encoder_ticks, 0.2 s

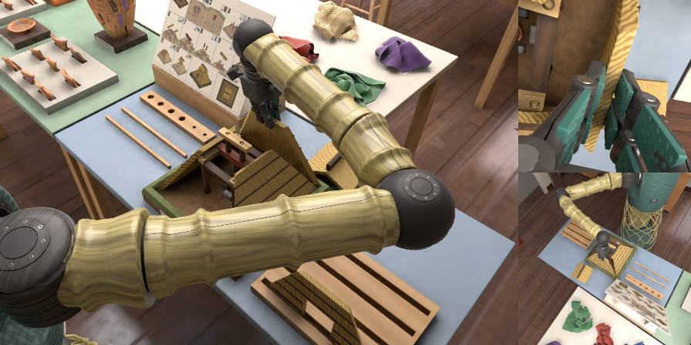R joints 95 71 90 117 -98 -91 -13, 671 -400 185, 18 -11 -98, 85 -49 21, 12. Torso joints 629. Base. Camera -172 -583 877, 68 16 -72, 24 -97 0
3131,2851,3069,3385,932,1016,1897,12,629,0,0,2048

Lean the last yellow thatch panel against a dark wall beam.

3125,2854,3063,3390,922,1031,1902,7,629,0,0,2048
